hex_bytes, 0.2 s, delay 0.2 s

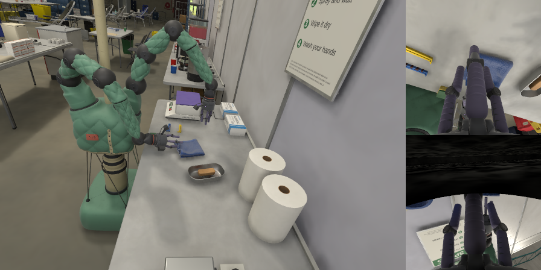R -54 707 1046, 88 24 41, -47 49 74, 56. L 102 605 1173, 0 100 0, 91 0 -43, 38. Camera 759, 7 52 85, 99 -14 0

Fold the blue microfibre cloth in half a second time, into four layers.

7EE8028357079B77F7745800800800800800800A07
